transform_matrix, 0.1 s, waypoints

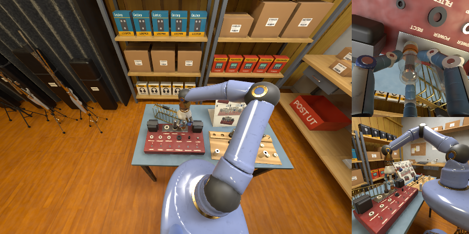R 476 98 127, -1 -2 -100, 26 97 -2, 29, tips 0 -23 146, 19 11 146, -19 10 146. Base. Head 0 52. Camera 15 151 793, 61 0 -79, 0 -100 0
matrix: -0.967 0.256 -0.009 0.476 0.256 0.966 -0.021 0.098 0.003 -0.022 -1.000 0.127; gripper: 0.029; thumb: 0.000 -0.023 0.146; index: 0.019 0.011 0.146; middle: -0.019 0.010 0.146
base: 0.000 0.000 0.000
head: 0.001 0.909

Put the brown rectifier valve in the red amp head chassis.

matrix: -0.967 0.255 -0.011 0.476 0.255 0.967 -0.012 0.098 0.007 -0.014 -1.000 0.120; gripper: 0.013; thumb: 0.000 -0.007 0.138; index: 0.001 -0.002 0.136; middle: 0.001 -0.003 0.135
base: 0.000 0.001 0.000
head: -0.005 0.910
